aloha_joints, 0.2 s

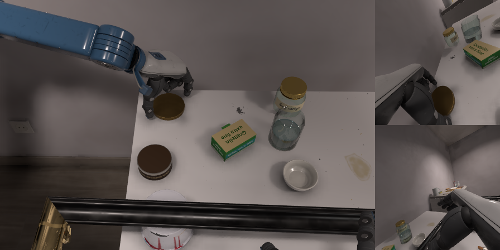R joints -29 55 19 120 24 -17 84, 660 -485 221, 66 53 -53, 75 -54 38, 136, tips 21 -15 175, 30 148 177, 6 149 178, -18 150 173, -40 147 146. L joints 58 26 -77 92 29 -69 63, 794 26 27, 0 0 -100, -99 11 0, 74, tips 21 -1 177, 21 -132 178, 9 -62 105, -14 -57 94, -30 -55 85. Torso joints 380. Camera 366 -483 790, 42 43 -80, 71 -70 0
[1.008, 0.461, -1.344, 1.604, 0.502, -1.207, 1.101, 0.55, 0.021, -0.001, 0.177, 0.021, -0.132, 0.178, 0.009, -0.062, 0.105, -0.014, -0.057, 0.094, -0.030, -0.055, 0.085, -0.503, 0.957, 0.324, 2.103, 0.410, -0.292, 1.466, 1.00, 0.021, -0.015, 0.175, 0.030, 0.148, 0.177, 0.006, 0.149, 0.178, -0.018, 0.150, 0.173, -0.040, 0.147, 0.146, 0.380]

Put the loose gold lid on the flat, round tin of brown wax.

[1.003, 0.459, -1.345, 1.598, 0.497, -1.201, 1.102, 0.54, 0.021, -0.001, 0.177, 0.021, -0.131, 0.178, 0.009, -0.062, 0.105, -0.014, -0.057, 0.093, -0.030, -0.055, 0.084, -0.503, 0.957, 0.324, 2.102, 0.410, -0.292, 1.466, 1.00, 0.021, -0.015, 0.175, 0.030, 0.148, 0.177, 0.006, 0.149, 0.178, -0.018, 0.150, 0.173, -0.040, 0.147, 0.146, 0.380]
